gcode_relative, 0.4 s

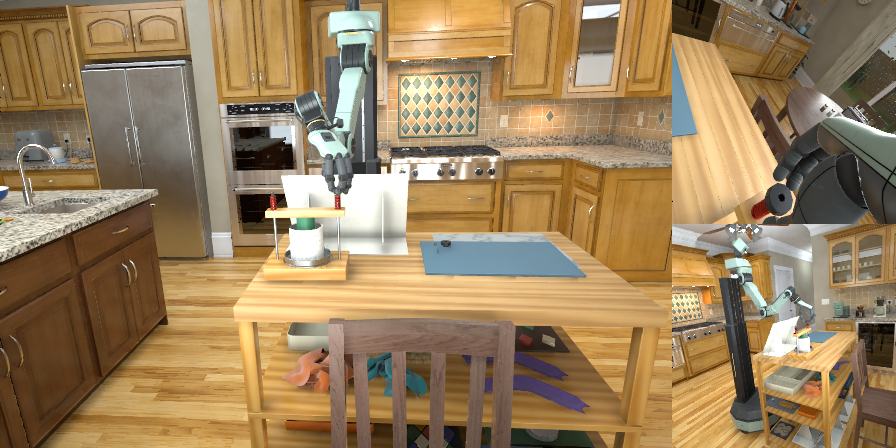R 707 -147 261, 0 -1 -100, 92 40 0, 40, tips 19 26 149, 31 85 150, 8 86 150, -14 48 80. Base. Camera 1943 -247 496, -96 7 -27, 9 100 -3

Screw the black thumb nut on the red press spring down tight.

G91 G1 X0.1 Y0.1 Z0.5 A-0.2 B0.2 C35.4 S28.4
M100 (thumb) 0.4 5.9 0.0
M100 (index) 0.1 -6.5 0.1
M100 (middle) 0.0 -7.2 0.1
